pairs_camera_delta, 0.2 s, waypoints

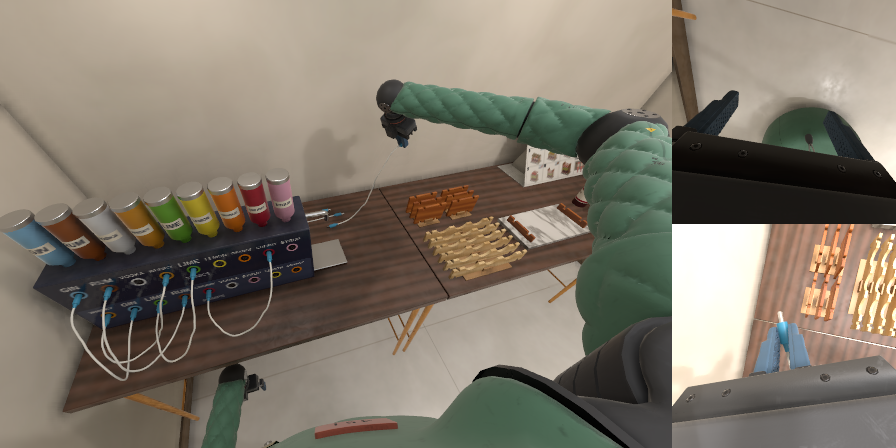R 239 -291 917, 38 36 85, 64 56 -52, 12. L -342 657 1002, 0 69 72, 96 -20 19, 110. Base. Camera 1608, 0 -69 -72

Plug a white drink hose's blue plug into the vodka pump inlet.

R: position x=+2 y=-8 z=-13 rotation rx=+0.0 ry=-2.6 rz=-3.3 grip=-12 | L: position x=+0 y=+0 z=+0 | base forward=+0 left=+0 turn_left=+0.0
